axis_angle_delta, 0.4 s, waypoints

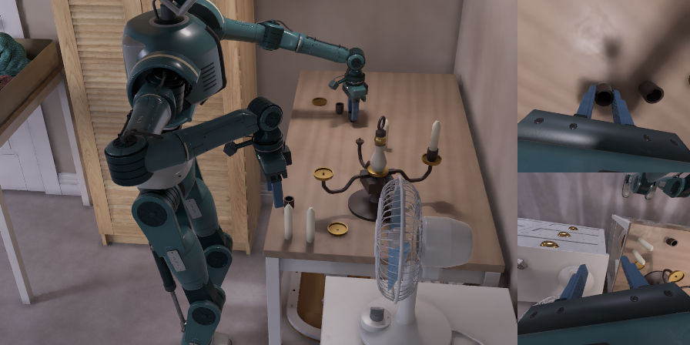R 316 -376 1081, 9 2 -100, -29 96 -1, 60. L 541 450 850, 0 0 -100, -30 96 0, 29. Base. Camera 398 -1610 1940, -8 84 -54, 100 7 -3

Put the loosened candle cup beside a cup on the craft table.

right position: 0.0 0.0 0.0; rotation: 0.20 0.98 -0.04 0.5
left position: 0.0 0.1 -0.7; rotation: 0.23 -0.21 0.95 0.3; gripper: 2.5
base: 0.0 0.0 0.0
